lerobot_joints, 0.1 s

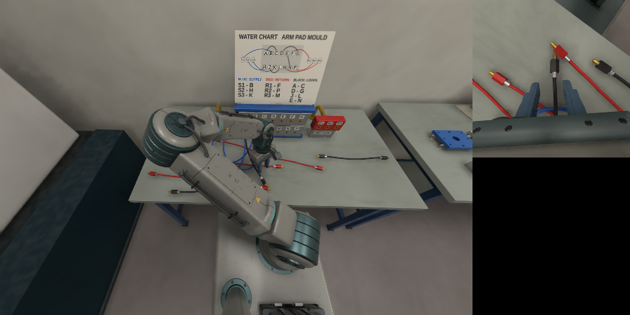R joints -68 56 -76 133 56 59 96, 379 23 905, -17 -14 -97, -61 80 -1, 34. Torso joints 539. Base. Head 0 55. Camera -4 150 1539, 57 0 -82, 0 -100 0
{"j1.pos": -68.0, "j2.pos": 55.8, "j3.pos": -76.4, "j4.pos": 132.7, "j5.pos": 55.6, "j6.pos": 58.5, "j7.pos": 95.7, "grip.pos": 31, "t1.pos": 538.6, "forward.pos": 0.0, "left.pos": 0.0, "turn_left.pos": 0.0, "pan.pos": -0.1, "tilt.pos": 55.1}

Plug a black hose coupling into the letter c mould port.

{"j1.pos": -65.9, "j2.pos": 56.7, "j3.pos": -74.0, "j4.pos": 135.7, "j5.pos": 61.5, "j6.pos": 56.7, "j7.pos": 96.7, "grip.pos": 31, "t1.pos": 536.9, "forward.pos": -0.2, "left.pos": 0.0, "turn_left.pos": 0.0, "pan.pos": -0.1, "tilt.pos": 55.0}
